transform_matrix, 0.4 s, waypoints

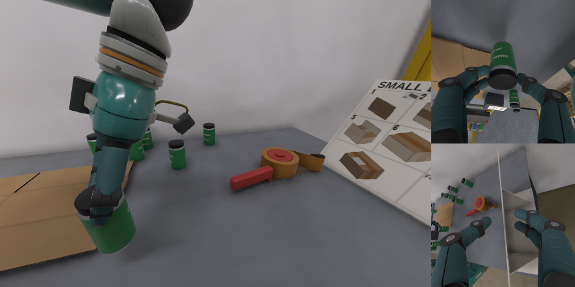R 502 -585 1086, 49 53 -69, 22 -84 -49, 37, tips 0 -28 145, 12 26 147, -12 26 147. L 343 141 928, -18 37 -91, -88 -47 -1, 41, tips 0 30 145, 12 -29 147, -12 -29 146. Base. Head 0 26. Camera 200 0 1070, 90 0 -44, 0 -100 0
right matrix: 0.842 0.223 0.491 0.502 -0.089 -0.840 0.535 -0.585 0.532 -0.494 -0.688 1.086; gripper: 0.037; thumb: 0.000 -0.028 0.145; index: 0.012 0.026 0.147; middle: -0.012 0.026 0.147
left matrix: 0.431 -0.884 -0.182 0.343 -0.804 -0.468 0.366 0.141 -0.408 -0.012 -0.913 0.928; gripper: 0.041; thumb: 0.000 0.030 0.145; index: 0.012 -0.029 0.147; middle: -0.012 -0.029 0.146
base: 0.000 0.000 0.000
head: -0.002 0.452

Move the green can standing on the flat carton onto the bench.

right middle: -0.012 0.027 0.147
left matrix: 0.427 -0.884 -0.191 0.253 -0.808 -0.468 0.358 0.104 -0.405 0.001 -0.914 0.907; gripper: 0.026; thumb: 0.000 0.018 0.142; index: 0.012 -0.021 0.145; middle: -0.012 -0.020 0.144
